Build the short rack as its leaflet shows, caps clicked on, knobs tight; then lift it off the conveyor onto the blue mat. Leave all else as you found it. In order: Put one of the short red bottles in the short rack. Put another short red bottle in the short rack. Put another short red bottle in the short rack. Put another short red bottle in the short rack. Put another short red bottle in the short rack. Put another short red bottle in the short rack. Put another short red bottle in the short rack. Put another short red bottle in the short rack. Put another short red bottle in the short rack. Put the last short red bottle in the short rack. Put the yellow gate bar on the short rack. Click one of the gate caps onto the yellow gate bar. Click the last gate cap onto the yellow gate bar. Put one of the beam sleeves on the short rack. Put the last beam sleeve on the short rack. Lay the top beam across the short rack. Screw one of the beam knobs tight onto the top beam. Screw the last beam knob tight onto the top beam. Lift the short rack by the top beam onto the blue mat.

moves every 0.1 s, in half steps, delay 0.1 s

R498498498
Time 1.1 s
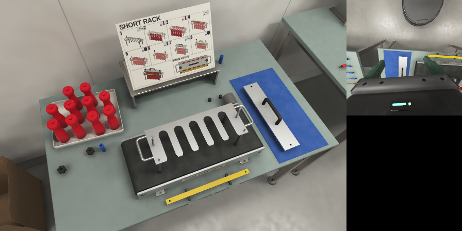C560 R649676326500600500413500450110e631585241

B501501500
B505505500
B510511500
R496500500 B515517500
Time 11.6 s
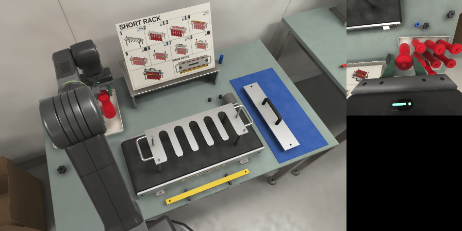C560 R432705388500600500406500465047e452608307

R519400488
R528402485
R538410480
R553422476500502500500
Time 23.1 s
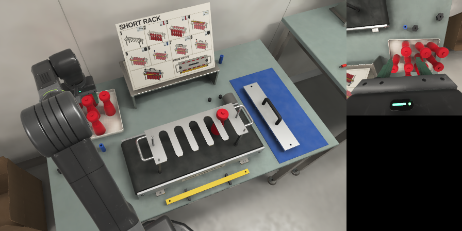C560 R416713380500600500406500465064e444609304

R496566500
R500554502500500500500
R502544502
R500536502
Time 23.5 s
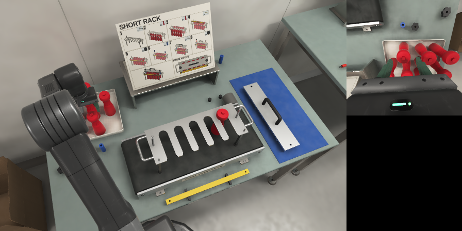C560 R415728380500600500406500465064e440615310

R500530498
R500526498
R500522496
R500518498
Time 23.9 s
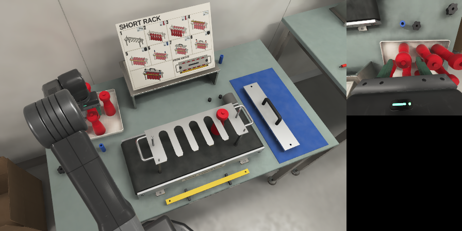C560 R415736381500600500406500465064e438619312

hold
hold
R502498498
hold
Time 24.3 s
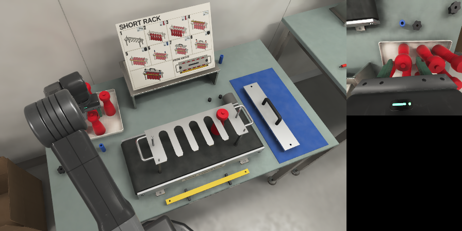C560 R414738381500600500406500465064e438620313

hold
hold
hold
R502498498
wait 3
R500500498500500500460
R500500498500500500460
R500498498500500500460
hold
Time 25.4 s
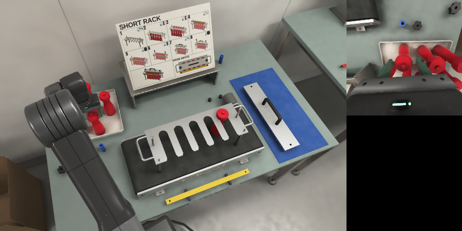C560 R415738381500600500406500465064e438620313

hold
hold
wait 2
R502498498500500500460
R502498498500500500490
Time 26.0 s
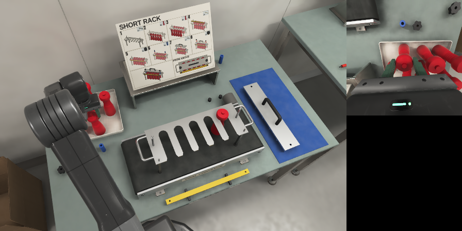C560 R415738381500600500406500465048e438620313

R502498498500500500490
R500500498500500500490
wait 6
R502486500
R502470498
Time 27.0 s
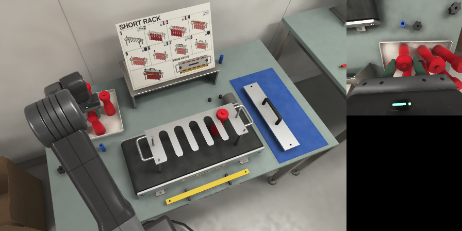C560 R415738381501600500406500465047e438620313

R502450496
R503434492
R505416492
R507402491
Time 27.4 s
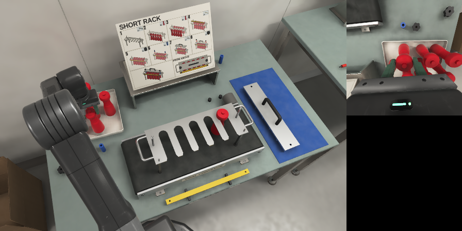C560 R415729380500600500406500465047e440615309

R505396490
R501396490
R503396490
R507394489
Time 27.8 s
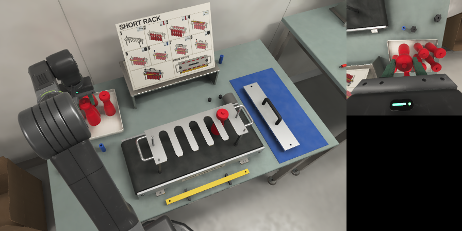C560 R416707378500600500406500465047e446606301

R515394488
R522396484
R535404478
R549412473500502500500
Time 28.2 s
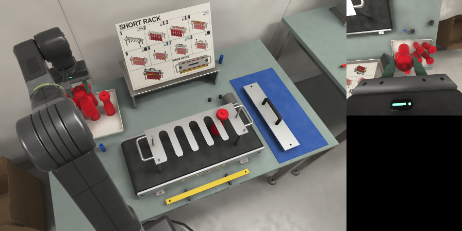C560 R419684376500600500406500465047e451599293

R563424471500508500500
R574436470500514500500
R580452468500522500500
R586464467500530500500
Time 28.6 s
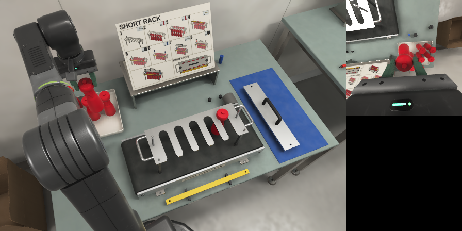C560 R432667370500600500405500470047e461592283

R593476462498530498500
R599486458498526498500
R601494461500524500500
R599498460500524500500
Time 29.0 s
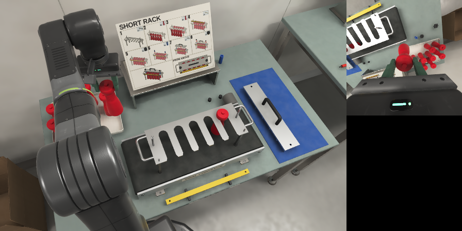C560 R452661362500600500400500491047e470587273

R596500464500524498500
R596500468500522498500
R600500466500522498500
R603502461500522500500
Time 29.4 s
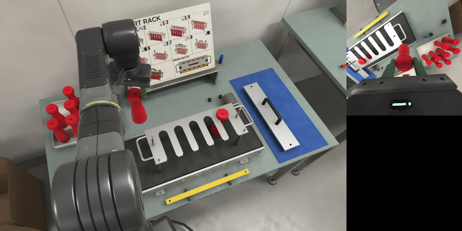C560 R474662355500600500400500509047e478584265

R601500463500524500500
R598498468500524498500
R600500470500522498500
R602500469500522498500
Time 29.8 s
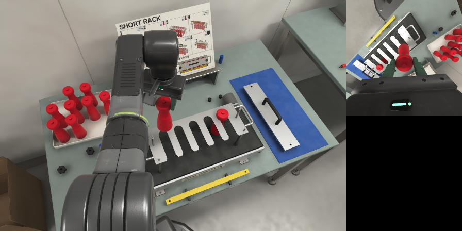C560 R496662348499600500404499527047e482583259

R602498465500522498500
R602498465498522498500
R600498465498524498500
R596500466500524498500
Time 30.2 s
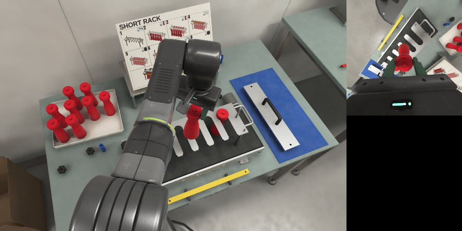C560 R519662341500600500409500542047e485583257

R592506466500526498500
R590516469500528498500
R579540476500520500500
R564564483500510500500
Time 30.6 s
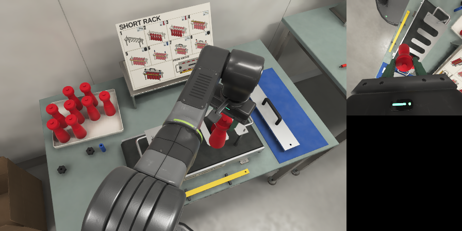C560 R540664334500600500420500560047e489583259

R541586492
R518602500
R501608506
R495604508
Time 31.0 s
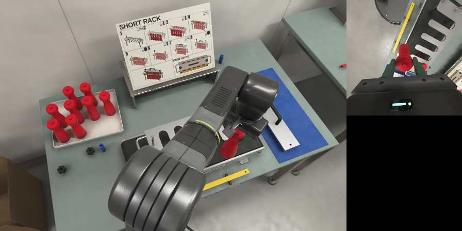C560 R550682332500600500423500563047e495585267

R491594507500500498500
R489582507
R491568505
R496558502
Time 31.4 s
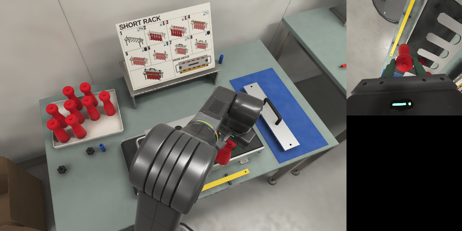C560 R549703334500600500423500563047e500589277

R500546500
R500534498
R498522498
R498514500
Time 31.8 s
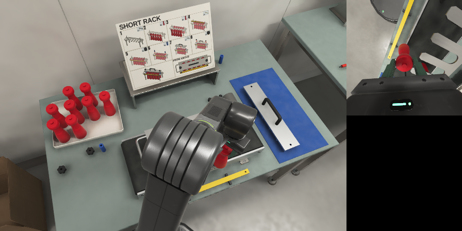C560 R549714334500600500423500563047e503592283

R498508500
hold
hold
hold
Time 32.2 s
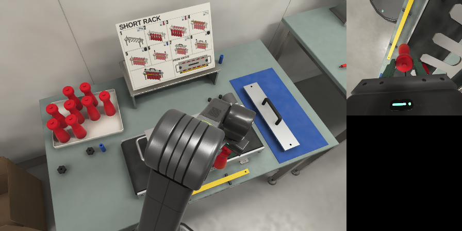C560 R548716334500600500423500563047e504592285

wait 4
R493500509
R488502521
R485504531
R484502537
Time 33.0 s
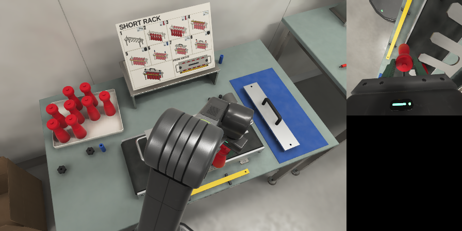C560 R547716336500600500423500563047e504593286

R484500540
R483498542
R484498540
R484498540
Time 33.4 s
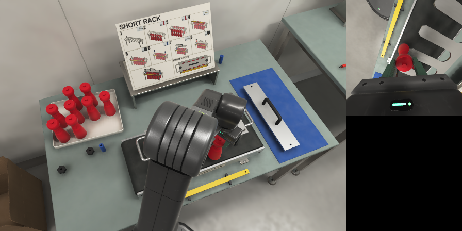C560 R544717345501600500423501563047e503595291

R483500542
R483500542
R486500539
R486498539
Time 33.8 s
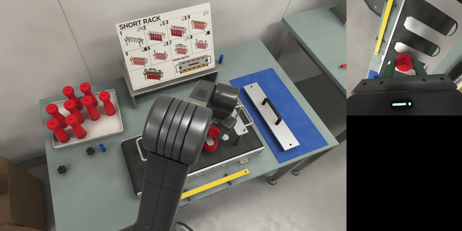C560 R540717355501600500423501563047e501598296

R484498538
R482500536
R484500535
R489500529
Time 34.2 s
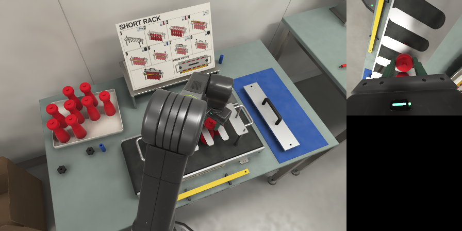C560 R537717363501600500423501563047e500600301

R492502517
R495504508
hold
hold
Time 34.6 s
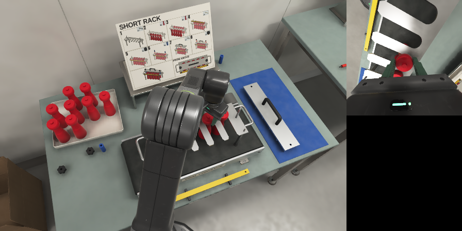C560 R535718368501600500423501563047e500602304

hold
R500500498500500500517
hold
R498498498
hold
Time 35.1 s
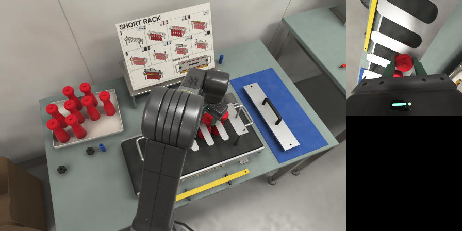C560 R535718368501600500423501563048e500602304

hold
hold
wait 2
R500488496
R500474496
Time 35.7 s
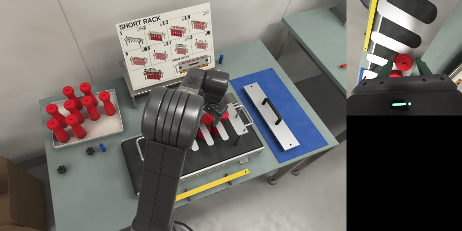C560 R535718368501600500423501563064e500602304

R500454498
R496436500
R486422500
R474414503
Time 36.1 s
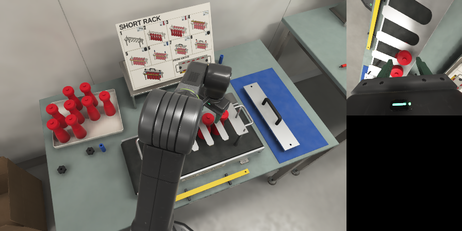C560 R535709368501600500423501563064e498599300

R453422503500496500500
R433438503500490502500
R419462503500482502500
R413484503500476500500
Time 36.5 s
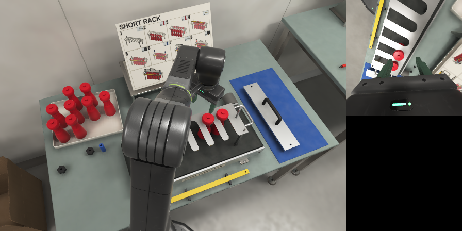C560 R526693369500600500420500560064e492594292

R403498504500474500500
R395502503500476500500
R395504503500478500500
R399504507500480502500
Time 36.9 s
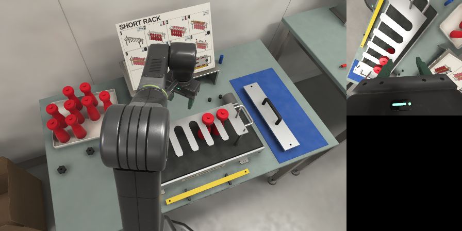C560 R505691370501600500411501545064e484592289

R401506507500480502500
R399506507500478500500
R399506505500478500500
R401504505500478502500
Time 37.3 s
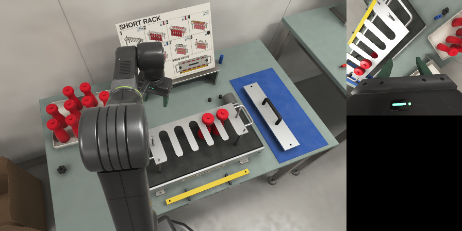C560 R483692372501600500405501530064e476592289

R403502506500478502500
R403502506502478502500
R399506507502478500500
R395506507500480500500
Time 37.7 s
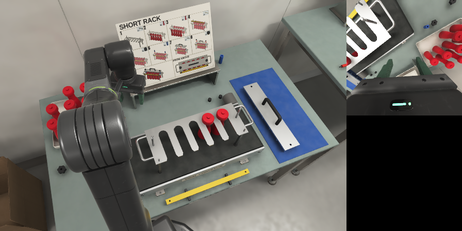C560 R461694373500600500401500513064e468594291

R395506505500480502500
R397504503500478502500
R399502501500478502500
R399502501500478500500
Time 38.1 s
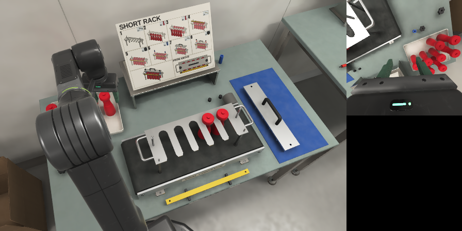C560 R438695375501600500400501497064e458597293

R399504503500478500500
R401508505500476502500
R413516505500472502500
R427524504502470502500
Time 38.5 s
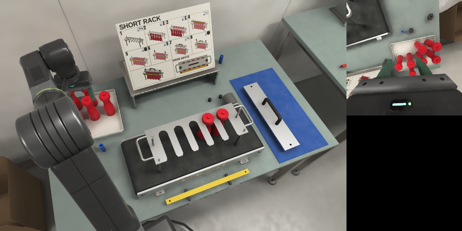C560 R415696376501600500402501480064e448602297

R431538505502480502500
R431554505500490500500
R443574504
R461584504
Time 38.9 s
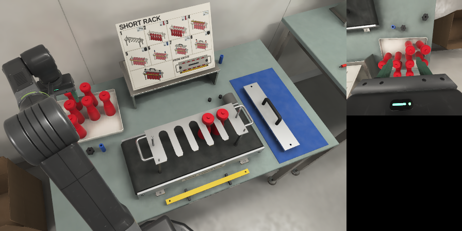C560 R399705377501600500406500465064e437610301

R482582502
R492572499
R498560498
R502550496
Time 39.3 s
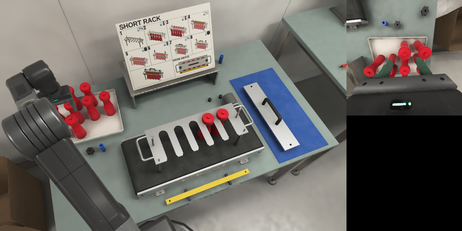C560 R393723377501600500407501464064e431618306

R502540496
R502534496
R502530498
R502526498
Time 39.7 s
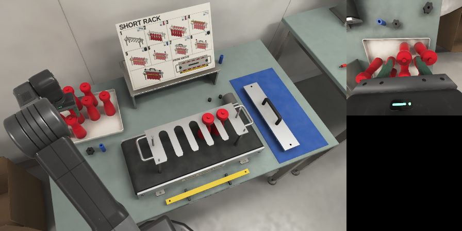C560 R393733377501600500407500464064e428622309

R502522498
R502516498
hold
R502500498
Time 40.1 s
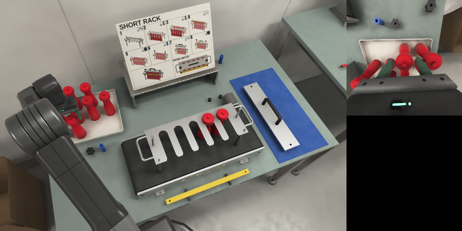C560 R393738377501600500407500464064e427625310

hold
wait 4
R504498498
hold
hold
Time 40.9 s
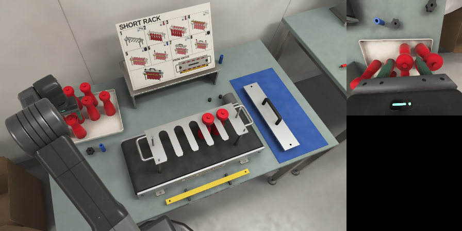C560 R394738377500600500407500464064e427625310

hold
R500498500500500500460
R500498500500500500460
R500500498500500500460
hold
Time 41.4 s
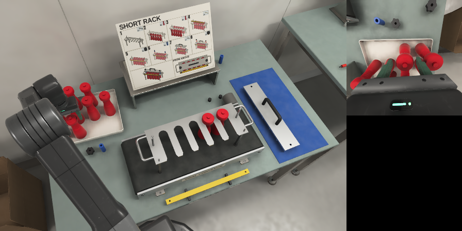C560 R394738377501600500407500465063e427625310

R502498498500500500460
R502498498500500502490
R502498498500500502490
R502498498500500500490
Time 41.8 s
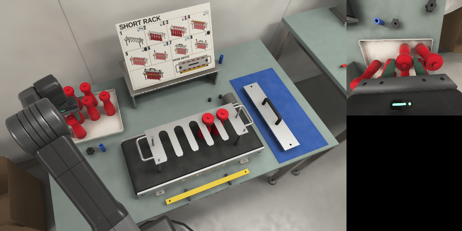C560 R394738377500600500407500465048e428625310

hold
R500498500
hold
hold
hold
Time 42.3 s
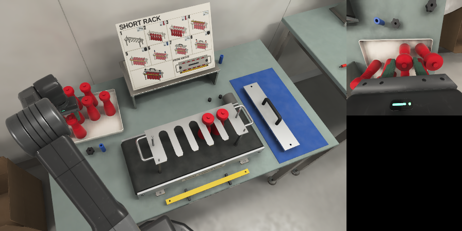C560 R394738377500600500407500464048e427625310

R502486496
R504472496
R505454494
R505438492
